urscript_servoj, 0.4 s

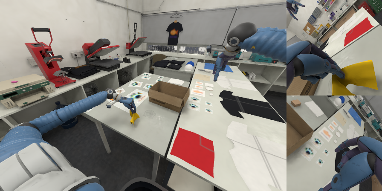R joints 103 32 -81 97 -111 88 -117, 780 -62 429, 0 0 -100, 100 0 0, 85, tips 15 -27 139, 15 111 142, 7 34 83, -10 32 73. L joints -2 68 0 115 118 -57 -59, 543 402 113, 14 -39 -91, -31 85 -41, 0, tips 16 -36 144, 15 -50 144, 6 -36 68, -9 -36 58. Torso joints 420. Camera 78 48 649, 73 41 -54, 49 -87 0
servoj([1.7937, 0.5577, -1.4158, 1.6853, -1.9452, 1.5334, -2.0363]) # right
rq_move(69) # right
set_thumb([0.015, -0.027, 0.139]) # right
set_index([0.015, 0.111, 0.142]) # right
set_middle([0.007, 0.034, 0.083]) # right
set_ring([-0.010, 0.032, 0.073]) # right
servoj([-0.0343, 1.1818, 0.0072, 2.0119, 2.0589, -1.0024, -1.0291]) # left
rq_move(255) # left
set_thumb([0.016, -0.036, 0.144]) # left
set_index([0.015, -0.050, 0.144]) # left
set_middle([0.006, -0.036, 0.068]) # left
set_ring([-0.009, -0.036, 0.058]) # left
set_torso([0.420])

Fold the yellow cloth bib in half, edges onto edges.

servoj([1.7711, 0.5619, -1.4057, 1.7369, -1.9580, 1.5121, -1.9669]) # right
rq_move(92) # right
set_thumb([0.015, -0.019, 0.141]) # right
set_index([0.015, 0.103, 0.142]) # right
set_middle([0.007, 0.034, 0.082]) # right
set_ring([-0.009, 0.031, 0.071]) # right
servoj([-0.0651, 1.1939, 0.0210, 2.0409, 2.0226, -0.9237, -0.9456]) # left
set_thumb([0.018, -0.069, 0.137]) # left
set_index([0.021, -0.017, 0.125]) # left
set_middle([0.007, -0.036, 0.066]) # left
